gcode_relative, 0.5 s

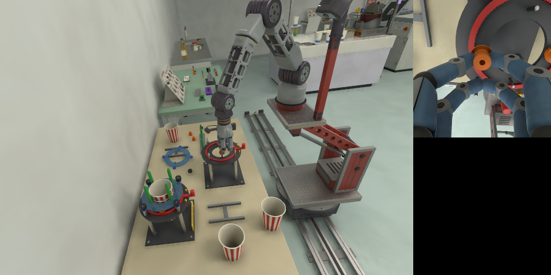R 665 316 215, 1 0 -100, 12 -99 0, 13, tips 18 -14 146, 18 15 146, -18 5 143, -18 -6 143. Base. Camera 739 1102 830, 1 -83 -56, -99 6 -11

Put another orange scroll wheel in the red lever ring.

G91 G1 X0.8 Y-1.1 Z-9.5 A0.0 B0.0 C0.0 S0.0
